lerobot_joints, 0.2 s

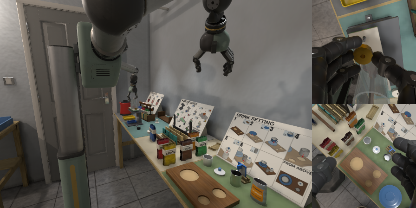R joints 110 103 -78 120 -82 29 162, 415 -422 1321, 45 45 -77, 71 -71 0, 79, tips 0 -49 145, 23 47 146, 0 47 147, -23 48 147. L joints 101 75 -121 68 -77 7 -118, 412 663 1039, -11 4 -99, 93 -35 -11, 22, tips 0 19 145, 23 -12 144, 0 -21 147, -23 -11 144. Torso joints 910. Base. Camera -33 -860 1296, 42 89 -19, 90 -43 -1
{"right_j1.pos": 110.4, "right_j2.pos": 103.2, "right_j3.pos": -77.5, "right_j4.pos": 120.2, "right_j5.pos": -82.3, "right_j6.pos": 28.8, "right_j7.pos": 162.3, "right_grip.pos": 63, "right_thumb_x.pos": 0.0, "right_thumb_y.pos": -49.2, "right_thumb_z.pos": 144.9, "right_index_x.pos": 23.0, "right_index_y.pos": 47.5, "right_index_z.pos": 146.5, "right_middle_x.pos": 0.0, "right_middle_y.pos": 47.4, "right_middle_z.pos": 146.5, "right_ring_x.pos": -23.0, "right_ring_y.pos": 47.6, "right_ring_z.pos": 146.6, "left_j1.pos": 100.8, "left_j2.pos": 75.4, "left_j3.pos": -121.4, "left_j4.pos": 68.3, "left_j5.pos": -77.1, "left_j6.pos": 6.9, "left_j7.pos": -117.8, "left_grip.pos": 17, "left_thumb_x.pos": 0.0, "left_thumb_y.pos": 19.0, "left_thumb_z.pos": 144.7, "left_index_x.pos": 23.0, "left_index_y.pos": -11.8, "left_index_z.pos": 144.4, "left_middle_x.pos": 0.0, "left_middle_y.pos": -20.7, "left_middle_z.pos": 147.3, "left_ring_x.pos": -23.0, "left_ring_y.pos": -11.0, "left_ring_z.pos": 144.5, "t1.pos": 910.2, "forward.pos": 0.0, "left.pos": 0.0, "turn_left.pos": 0.0}

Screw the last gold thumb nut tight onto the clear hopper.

{"right_j1.pos": 110.4, "right_j2.pos": 103.2, "right_j3.pos": -77.5, "right_j4.pos": 120.3, "right_j5.pos": -82.3, "right_j6.pos": 28.9, "right_j7.pos": 162.3, "right_grip.pos": 63, "right_thumb_x.pos": 0.0, "right_thumb_y.pos": -49.0, "right_thumb_z.pos": 144.8, "right_index_x.pos": 23.0, "right_index_y.pos": 47.4, "right_index_z.pos": 146.5, "right_middle_x.pos": 0.0, "right_middle_y.pos": 47.4, "right_middle_z.pos": 146.5, "right_ring_x.pos": -23.0, "right_ring_y.pos": 47.5, "right_ring_z.pos": 146.6, "left_j1.pos": 98.0, "left_j2.pos": 75.3, "left_j3.pos": -121.5, "left_j4.pos": 68.2, "left_j5.pos": -73.8, "left_j6.pos": 7.2, "left_j7.pos": -117.2, "left_grip.pos": 6, "left_thumb_x.pos": 0.0, "left_thumb_y.pos": 11.2, "left_thumb_z.pos": 142.2, "left_index_x.pos": 23.0, "left_index_y.pos": -11.9, "left_index_z.pos": 144.4, "left_middle_x.pos": 0.0, "left_middle_y.pos": -6.4, "left_middle_z.pos": 142.7, "left_ring_x.pos": -23.0, "left_ring_y.pos": -11.1, "left_ring_z.pos": 144.4, "t1.pos": 910.2, "forward.pos": 0.1, "left.pos": 0.0, "turn_left.pos": 0.0}
